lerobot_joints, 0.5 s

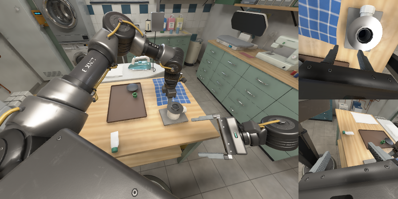R joints 57 40 -42 134 -64 19 -131, 345 -56 261, -26 85 -45, 78 46 42, 110. L joints 111 11 -124 89 -59 14 -70, 591 129 152, 12 0 -99, -84 -53 -10, 56. Torso joints 805. Base. Camera 122 36 622, 62 31 -72, 45 -90 0
{"right_j1.pos": 56.9, "right_j2.pos": 39.9, "right_j3.pos": -42.3, "right_j4.pos": 133.7, "right_j5.pos": -64.3, "right_j6.pos": 19.4, "right_j7.pos": -130.9, "right_grip.pos": 100, "left_j1.pos": 110.7, "left_j2.pos": 10.9, "left_j3.pos": -124.0, "left_j4.pos": 89.3, "left_j5.pos": -59.0, "left_j6.pos": 14.1, "left_j7.pos": -69.9, "left_grip.pos": 51, "t1.pos": 805.2, "forward.pos": 0.0, "left.pos": 0.0, "turn_left.pos": 0.0}

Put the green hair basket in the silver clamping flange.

{"right_j1.pos": 57.0, "right_j2.pos": 39.8, "right_j3.pos": -42.3, "right_j4.pos": 133.7, "right_j5.pos": -64.3, "right_j6.pos": 19.3, "right_j7.pos": -130.9, "right_grip.pos": 100, "left_j1.pos": 110.0, "left_j2.pos": 25.9, "left_j3.pos": -124.5, "left_j4.pos": 99.1, "left_j5.pos": -57.6, "left_j6.pos": -1.2, "left_j7.pos": -56.3, "left_grip.pos": 44, "t1.pos": 805.3, "forward.pos": 0.0, "left.pos": 0.0, "turn_left.pos": 0.0}
